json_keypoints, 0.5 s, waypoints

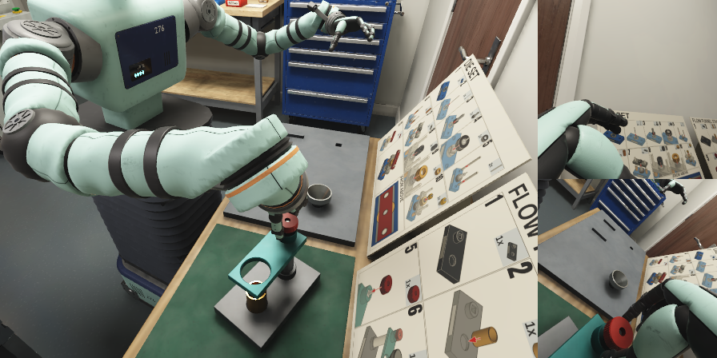R 612 -263 150, 0 1 -100, 1 100 1, 23, tips 12 14 105, 12 64 106, 6 37 62. L 520 299 251, 25 -89 -39, -90 -7 -42, 81, tips 13 10 103, 18 -89 104, 3 -89 105. Camera 741 -554 492, -37 68 -63, 88 47 -1
{"right": {"points": [611.7, -264.1, 270.4, 611.8, -284.8, 150.2, 612.4, -241.4, 150.6], "thumb": [12.4, 14.4, 104.7], "index": [12.3, 64.1, 105.6], "middle": [5.6, 36.6, 61.7]}, "left": {"points": [489.8, 404.9, 298.0, 474.6, 295.2, 229.8, 565.4, 302.2, 272.4], "thumb": [12.7, 10.3, 103.3], "index": [17.8, -89.0, 104.3], "middle": [3.4, -89.5, 105.3]}}

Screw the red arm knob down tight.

{"right": {"points": [611.3, -261.1, 271.1, 615.0, -281.7, 151.0, 607.6, -239.8, 151.1], "thumb": [12.4, 16.3, 104.7], "index": [12.3, 62.1, 105.6], "middle": [5.6, 36.6, 61.9]}, "left": {"points": [489.4, 406.0, 297.8, 474.0, 296.1, 229.8, 564.9, 303.1, 272.4]}}
